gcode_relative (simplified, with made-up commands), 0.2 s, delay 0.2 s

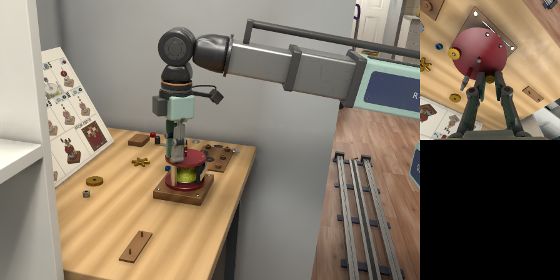R 704 21 106, 1 0 -100, -57 82 -1, 17. Base. Camera 557 847 466, 8 -93 -36, -99 -10 4

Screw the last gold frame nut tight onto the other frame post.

G91 G1 X0.0 Y0.0 Z0.0 A0.0 B0.0 C0.0 S31.7
